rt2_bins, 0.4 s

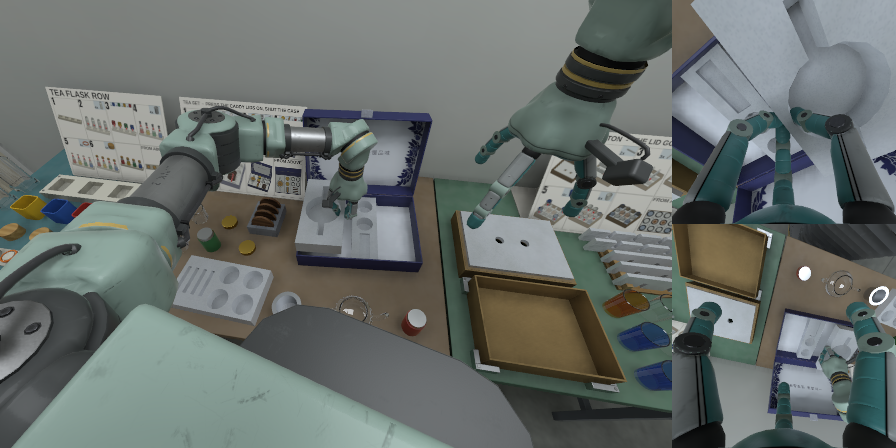R 441 -106 411, 0 0 -100, 0 100 0, 142, tips 0 -82 147, 71 41 147, -71 41 147. L 552 184 113, -1 7 -100, -26 96 7, 4, tips 0 16 147, 4 -5 146, -6 -5 144. Base. Head 22 52. Camera 97 27 690, 56 23 -80, 37 -93 0

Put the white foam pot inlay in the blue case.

0 128 128 128 128 128 128 0 128 128 128 128 128 128 128 128 128 130 129 124 128 128 128 249 128 128 128 128 128 128 128 128 128 128 128 128 128 128
